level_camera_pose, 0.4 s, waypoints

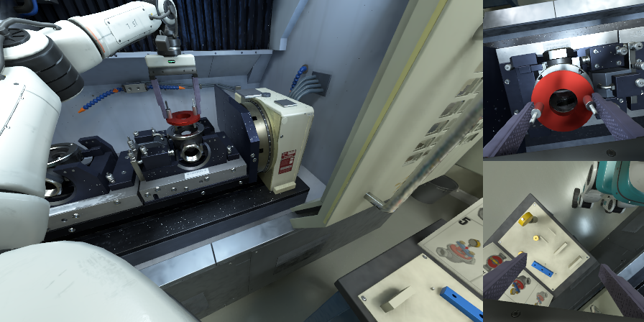R 368 122 -31, 0 100 0, -85 0 52, 128. L -205 197 549, -1 100 1, -93 -1 -37, 101. Base. Camera 1389, 0 60 80, 100 0 0
R592530242500600500415500552128 L449549387499600501407499463101 B500500500

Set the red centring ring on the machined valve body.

L449555387499600500407500463092
